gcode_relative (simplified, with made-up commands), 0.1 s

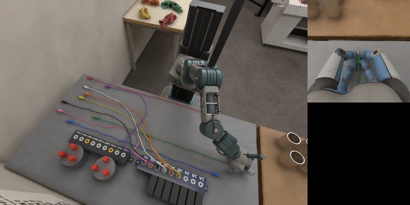R 601 474 27, -6 67 -74, 75 -46 -47, 16, tips 0 -16 158, 17 0 158, 0 19 158, -20 0 158. Base. Camera 929 117 806, -52 -22 -83, -42 91 2

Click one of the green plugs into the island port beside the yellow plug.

G91 G1 X0.0 Y0.0 Z0.0 A0.0 B0.0 C0.0 S0.0
M100 (thumb) 0.0 1.4 0.1
M100 (index) -1.2 0.0 0.0
M100 (ring) 1.8 0.0 0.6
